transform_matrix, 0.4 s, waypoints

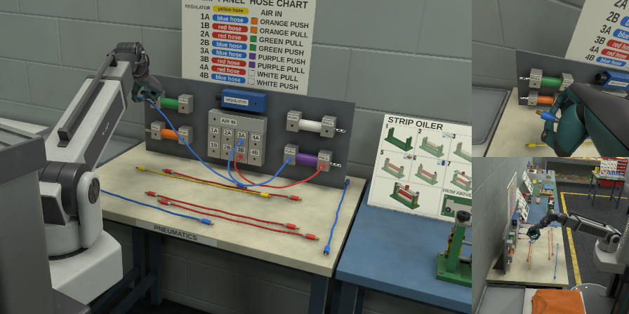R 646 272 258, 4 39 -92, 97 -25 -7, 0, tips 17 35 106, 19 57 102, 7 32 70, -8 28 63, -17 31 55. Base. Camera -561 -793 719, 80 46 -38, 51 -86 4
matrix: 0.251 0.967 0.036 0.646 0.889 -0.245 0.388 0.272 0.384 -0.065 -0.921 0.258; gripper: 0.000; thumb: 0.017 0.035 0.106; index: 0.019 0.057 0.102; middle: 0.007 0.032 0.070; ring: -0.008 0.028 0.063; little: -0.017 0.031 0.055
base: 0.000 0.000 0.000

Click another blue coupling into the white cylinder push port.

matrix: 0.465 0.877 0.119 0.634 0.804 -0.474 0.359 0.271 0.371 -0.071 -0.926 0.361; thumb: 0.022 0.064 0.080; index: 0.026 0.033 0.081; middle: 0.007 0.032 0.069; ring: -0.008 0.029 0.062; little: -0.016 0.031 0.057
